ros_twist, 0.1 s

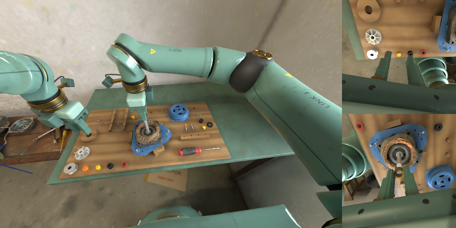R 452 62 198, -1 0 -100, 100 -1 -1, 18. L 411 271 192, 0 0 -100, -26 -97 0, 30. Base. Camera 163 -8 522, 65 -7 -75, -11 -99 0

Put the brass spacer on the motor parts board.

right_twist: {linear: {x: 0.038, y: -0.111, z: 0.047}, angular: {x: 0.00, y: 0.00, z: 0.00}}
right_gripper: {position: 0.000}
left_twist: {linear: {x: 0.000, y: 0.000, z: 0.000}, angular: {x: 0.00, y: 0.00, z: 0.00}}
left_gripper: {position: 0.030}
cmd_vel: {linear: {x: 0.000, y: 0.000}, angular: {z: 0.00}}
